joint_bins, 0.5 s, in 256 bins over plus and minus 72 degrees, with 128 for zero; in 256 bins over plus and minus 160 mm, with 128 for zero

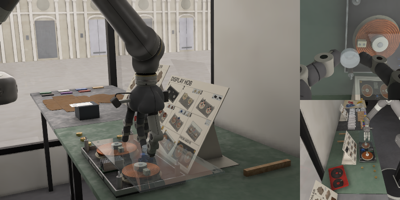R joints 50 41 4 101 -13 46 -142, 443 -392 983, 1 5 -100, 10 99 5, 25, tips 0 -26 175, 30 101 174, 0 23 177, -30 95 176. Torso joints 896. Base. Camera -5 -1200 1292, 49 85 -19, 86 -50 -4

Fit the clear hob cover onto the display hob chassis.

107 115 128 152 134 114 151 17 128 128 128 128 128 128 128 128 128 128 128 128 128 128 128 128
